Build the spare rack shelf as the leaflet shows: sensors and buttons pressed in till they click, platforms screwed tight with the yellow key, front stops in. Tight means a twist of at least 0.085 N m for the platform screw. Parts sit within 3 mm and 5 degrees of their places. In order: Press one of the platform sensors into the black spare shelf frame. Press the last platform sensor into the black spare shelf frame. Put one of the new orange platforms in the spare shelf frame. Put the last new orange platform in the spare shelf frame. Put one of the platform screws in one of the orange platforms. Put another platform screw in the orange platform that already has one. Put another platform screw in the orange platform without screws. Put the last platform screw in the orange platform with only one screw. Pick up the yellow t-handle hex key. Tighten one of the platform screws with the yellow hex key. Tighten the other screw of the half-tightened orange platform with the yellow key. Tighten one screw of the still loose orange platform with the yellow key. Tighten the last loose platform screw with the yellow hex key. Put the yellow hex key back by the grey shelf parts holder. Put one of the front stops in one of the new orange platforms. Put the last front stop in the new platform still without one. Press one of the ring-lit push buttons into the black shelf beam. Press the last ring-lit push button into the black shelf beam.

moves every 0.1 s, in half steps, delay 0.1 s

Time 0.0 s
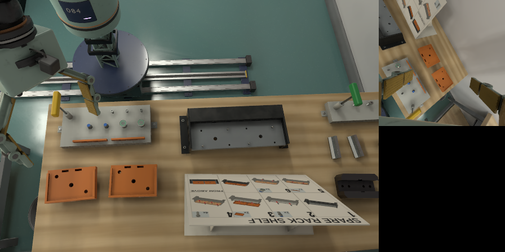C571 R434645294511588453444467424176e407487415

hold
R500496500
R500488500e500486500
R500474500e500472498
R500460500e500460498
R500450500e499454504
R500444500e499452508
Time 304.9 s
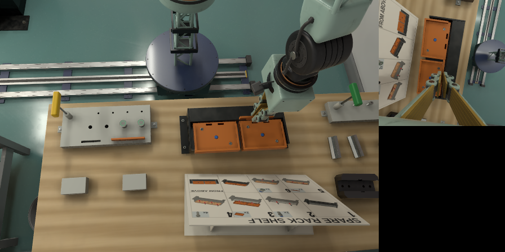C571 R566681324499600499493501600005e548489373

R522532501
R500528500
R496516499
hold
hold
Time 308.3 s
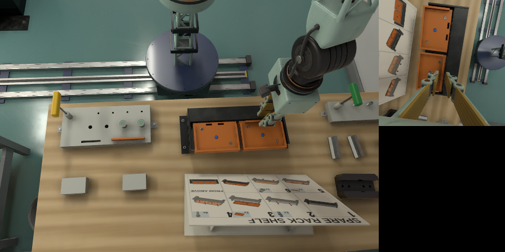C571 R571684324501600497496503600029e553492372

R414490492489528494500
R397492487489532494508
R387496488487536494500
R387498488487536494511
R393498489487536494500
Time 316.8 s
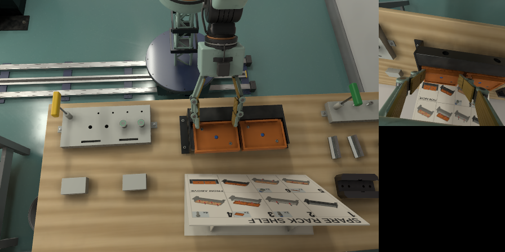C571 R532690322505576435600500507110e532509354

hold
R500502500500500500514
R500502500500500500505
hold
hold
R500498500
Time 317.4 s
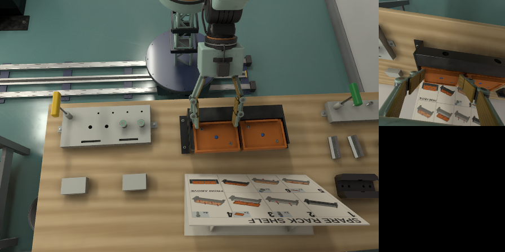C571 R532690322505576435600500507116e532510353

R500498500500500500503
R500496500500500500505
R500486500
R500472500502500500493
R498460502
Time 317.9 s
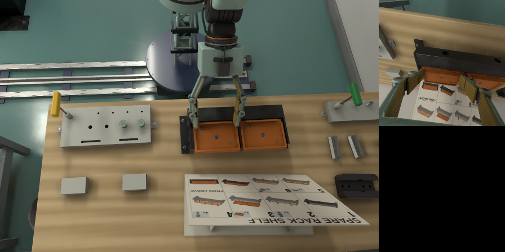C571 R532689322505576435600500507120e532509354

R488460500504500501479
R457470502506500501500
R422480505506500499487
R396492507506500499500
R386496508506500499483
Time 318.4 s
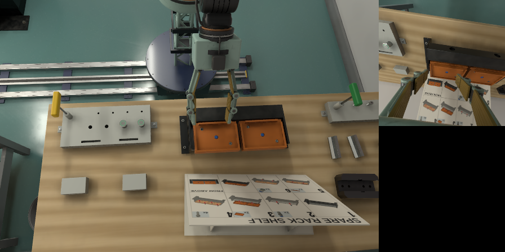C571 R524681322504578437600501507090e522498361

R383500509
R383500510500500500480
R385500510494500499500
R388500508488500500482
R388506506484502500500
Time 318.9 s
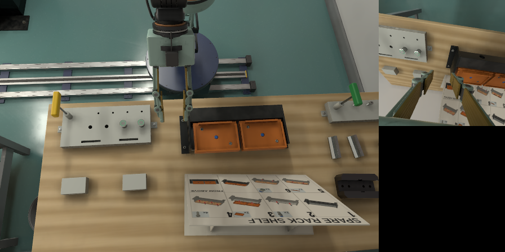C571 R494680324505579438600500507058e488496363

R392512507482502499490
R416532506480500499500
R447550502480500499500
R472562500482502499500
R488554500488502498500
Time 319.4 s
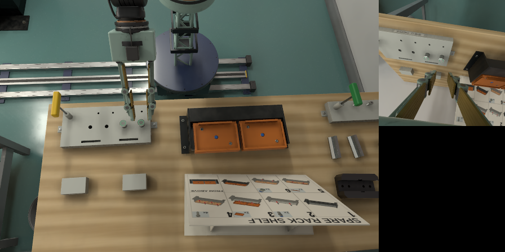C571 R471686326505569428600500508039e456513360

R498540502
R502524498496500499500
R502512500
hold
hold
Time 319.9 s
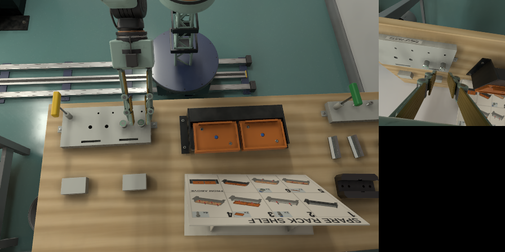C571 R470695326506565424600500507039e449529354

hold
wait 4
R500512498500500500503
R500522498500500500497
R500522498
R500512500
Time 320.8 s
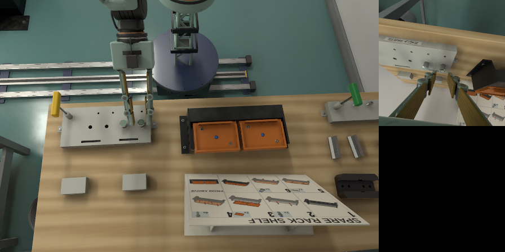C571 R470697326506565424600500507041e448531353

hold
hold
R500500500500500500464
hold
hold
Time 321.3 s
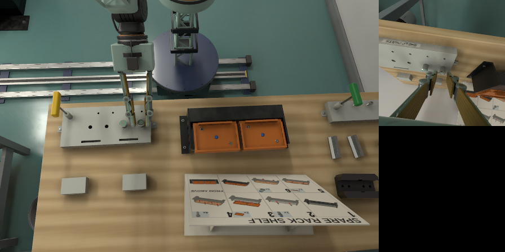C571 R470699326506565424600500507027e448533352

hold
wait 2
R500484500
R500466500502502500500
R500450502509512495500
R502444500518524488500
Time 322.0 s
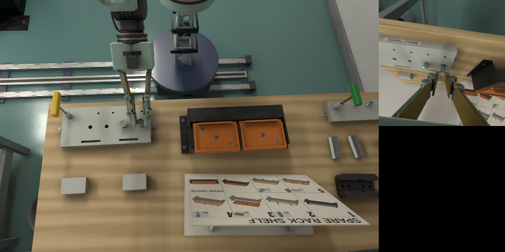C571 R470695326505565424600499507024e449530354

R508442501523534483500
R521446509525540479500
R548456517525542477500
R575468523528544476500
R595480530526548473500
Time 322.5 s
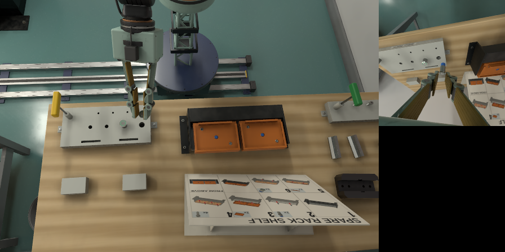C571 R474682327498576435596484478024e469502363

R602488533524550473500
R606494534520554473500
R608498534518558470500
R608500534512564471500
R608502534508566471500
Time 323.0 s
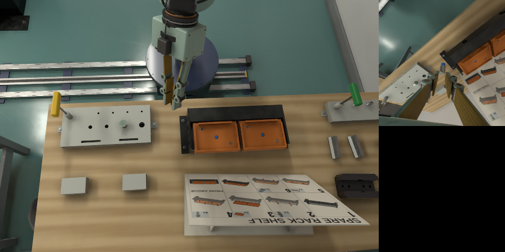C571 R499679336492587452570470435024e505487368

R608502534504566472500
R604500533500564474500
R604500533497564475500
R606500533496566475500
R603500531491562477500
